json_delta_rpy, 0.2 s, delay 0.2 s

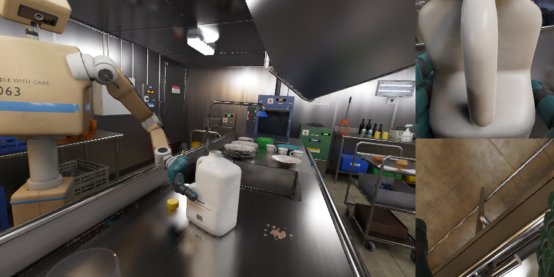R 662 -241 208, 0 0 -100, 0 100 0, 156, tips 0 -96 181, 43 93 184, 14 93 184, -14 93 184, -43 93 184. L 423 583 113, 89 41 -21, 42 -91 0, 115, tips 0 68 180, 43 -72 184, 14 -72 184, -14 -72 184, -43 -72 184. Camera 1032 311 419, -90 40 -18, 39 92 6

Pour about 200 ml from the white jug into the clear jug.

{"right": {"position": {"x": -0.2, "y": 0.9, "z": 0.3}}, "left": {"position": {"x": -0.6, "y": 0.7, "z": -0.1}, "grip": 0.62, "thumb": {"thumb_x": 0.0, "thumb_y": -10.9, "thumb_z": -1.2}, "index": {"index_x": 0.0, "index_y": 3.9, "index_z": -0.1}, "middle": {"middle_x": 0.0, "middle_y": 3.9, "middle_z": -0.1}, "ring": {"ring_x": 0.0, "ring_y": 5.1, "ring_z": -0.1}, "little": {"little_x": 0.0, "little_y": 3.9, "little_z": -0.1}}}
